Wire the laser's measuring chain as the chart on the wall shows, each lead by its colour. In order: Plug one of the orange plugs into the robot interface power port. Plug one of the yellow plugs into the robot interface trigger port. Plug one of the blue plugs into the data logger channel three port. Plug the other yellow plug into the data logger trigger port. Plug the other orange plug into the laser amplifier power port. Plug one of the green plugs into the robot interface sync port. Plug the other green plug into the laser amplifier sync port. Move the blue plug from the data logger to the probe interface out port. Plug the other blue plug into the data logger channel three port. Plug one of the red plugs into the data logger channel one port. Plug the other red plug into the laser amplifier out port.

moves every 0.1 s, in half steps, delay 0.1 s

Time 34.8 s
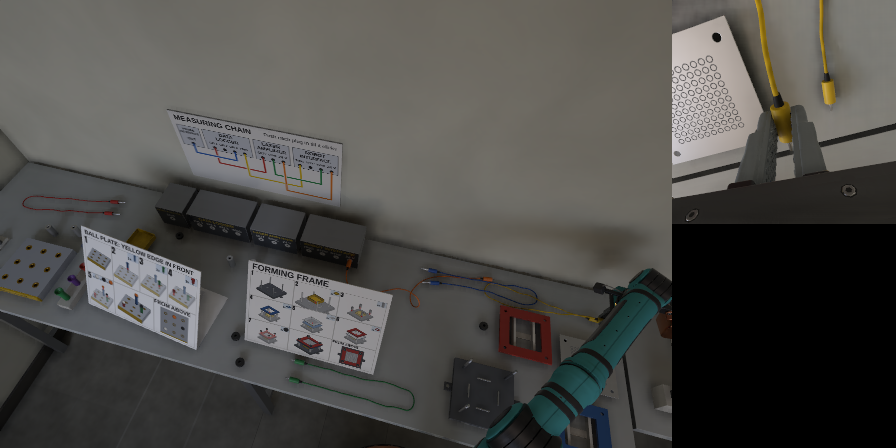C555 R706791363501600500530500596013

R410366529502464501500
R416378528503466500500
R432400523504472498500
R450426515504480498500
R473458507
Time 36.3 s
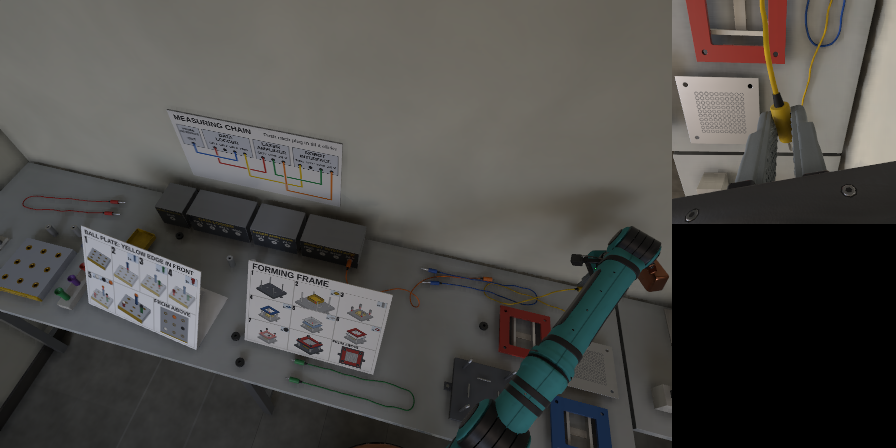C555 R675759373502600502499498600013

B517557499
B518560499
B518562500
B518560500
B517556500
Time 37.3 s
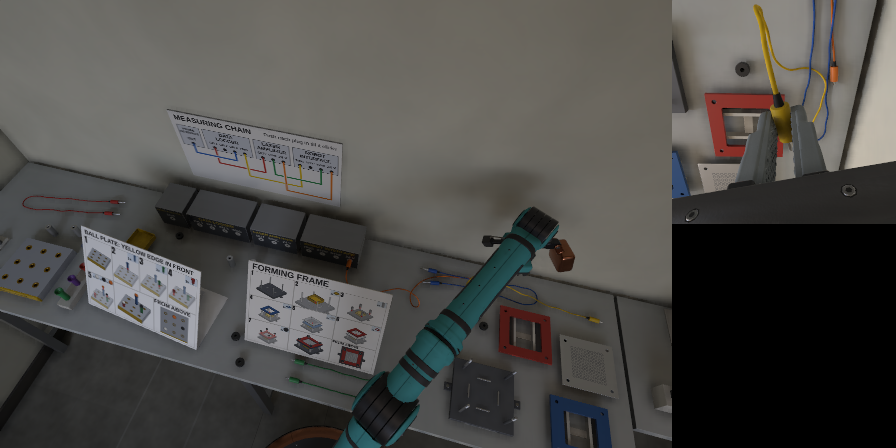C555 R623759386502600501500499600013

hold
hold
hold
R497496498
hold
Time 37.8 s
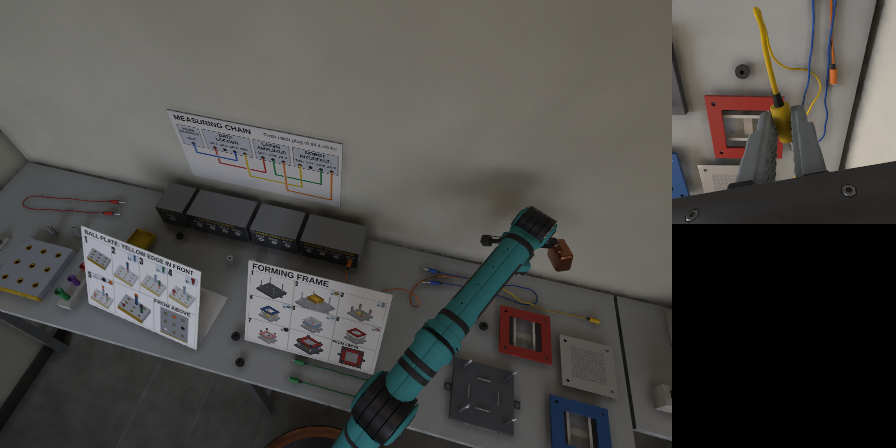C555 R622759386502600502499498600013

hold
hold
R468502507500498500500
R436510518500494500500
R393518532499488502500
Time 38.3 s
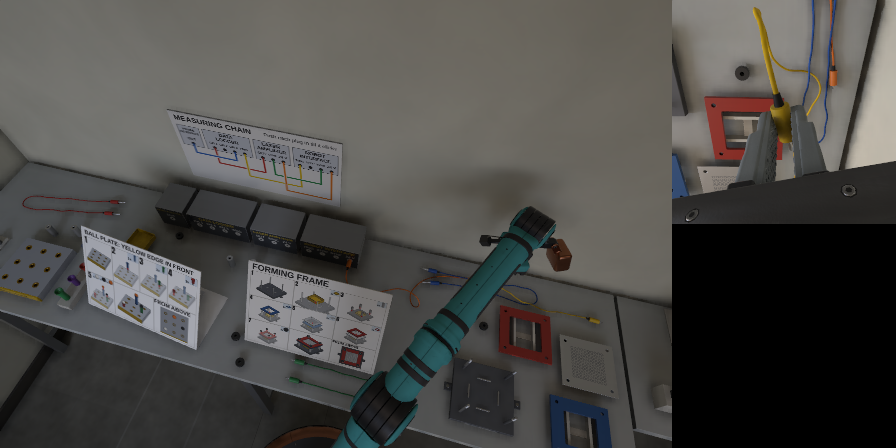C555 R621760387502600501499499600013

R366522539499486502500
R350526545499484502500
R344528546499484502500
R343528547500484503500
R343528547500484503500
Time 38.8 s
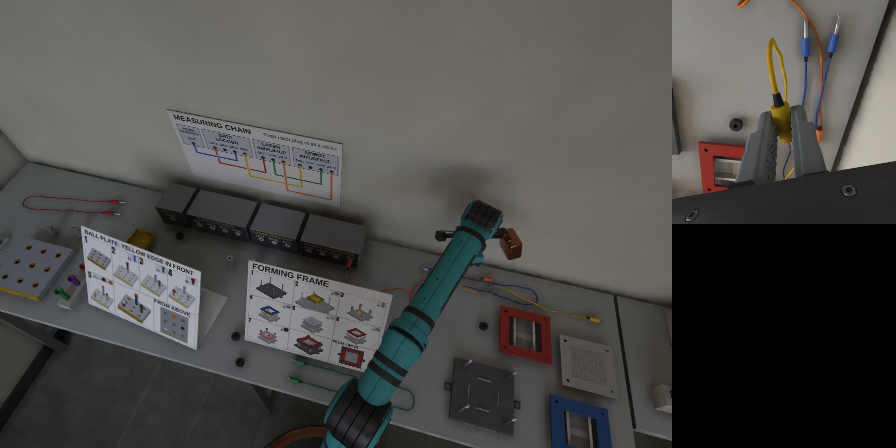C555 R591766396501600500488500599013

R341528546500482503500
R340528545499480502500
R338526544499480502500
R338524544502480501500
R338524541502478501500
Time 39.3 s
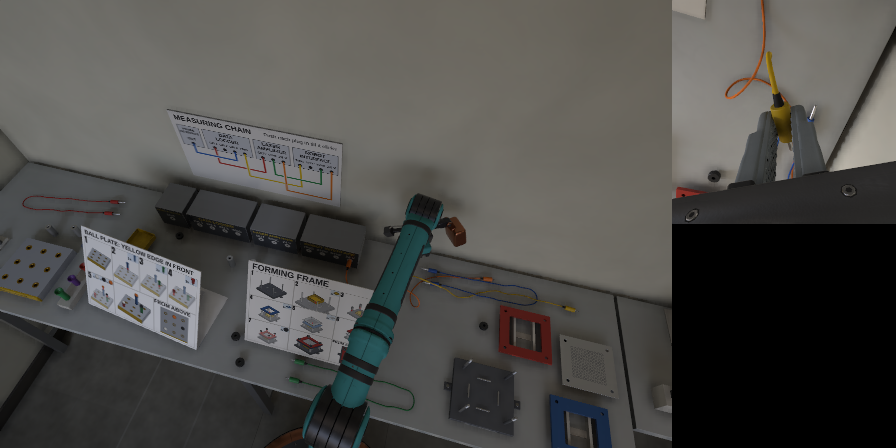C555 R557772406501600499474501597013

R337522538502476501500
R336520537500472503500
R337518535500470503500
R335518534500468503500
R335518531499466502500
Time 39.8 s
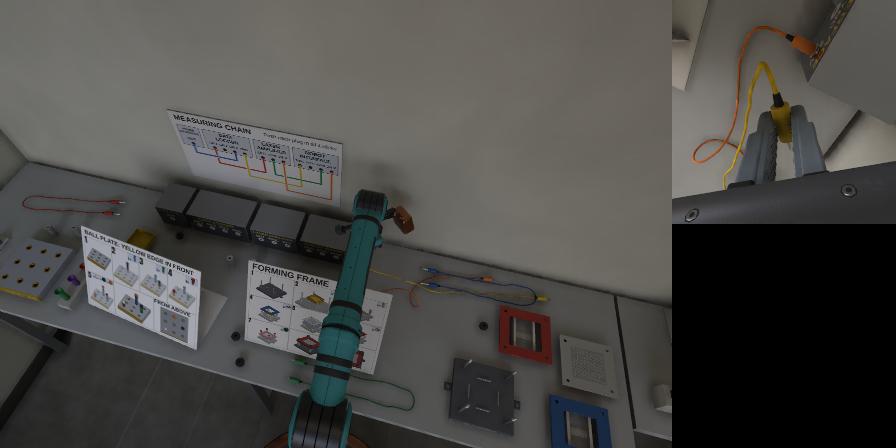C555 R522777414501600500456501590013

R333520530499460502500
R337522528502452501500
R349530522502438501500
R366540515500426503500
R401558508500418503500
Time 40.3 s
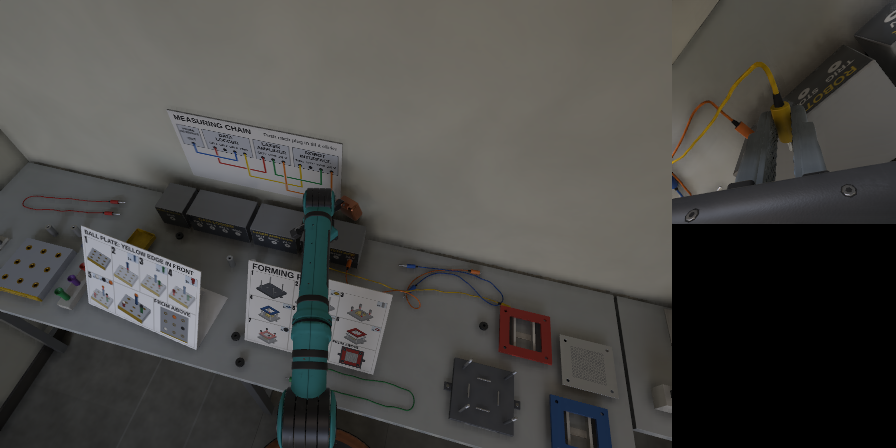C555 R488783420501600499427501568013

R434574502500420503500
R466584500500438503500
R483588500502460501500
R493580503502480501500
R498566503
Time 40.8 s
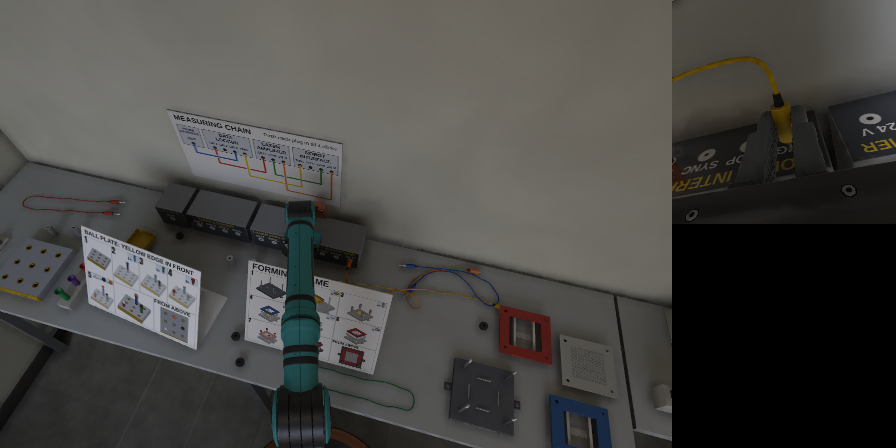C555 R476800421500600500404500527013

R500540503
hold
hold
R501498498
hold
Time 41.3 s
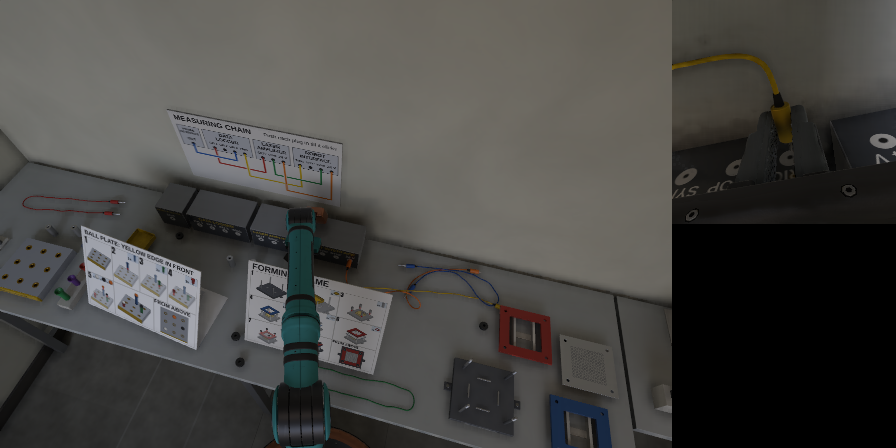C555 R476807422500600500403500525013

hold
hold
R501498498
hold
hold
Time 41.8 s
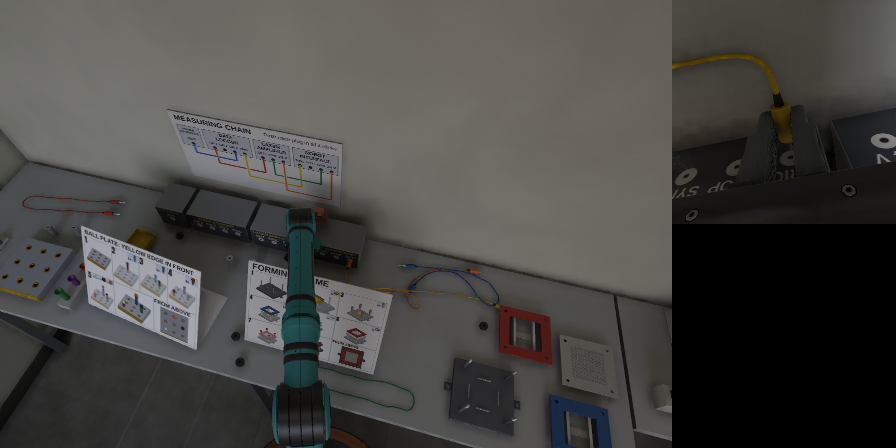C555 R476808422500600500403500525013

R501498498
hold
hold
hold
hold
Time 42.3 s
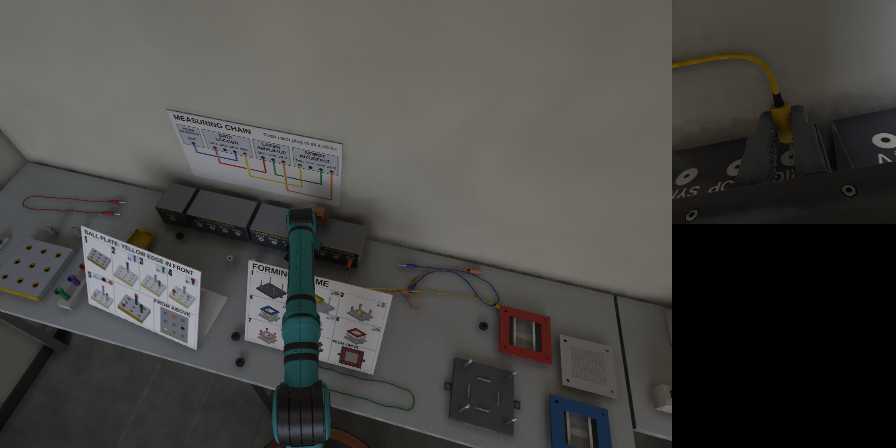C555 R476808422500600500403500525013

hold
hold
hold
hold
hold
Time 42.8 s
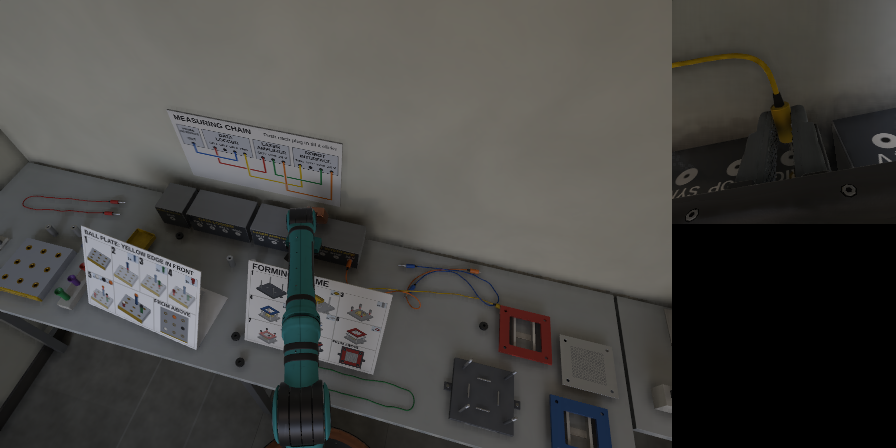C555 R476808422500600500403500525013

hold
hold
hold
hold
hold
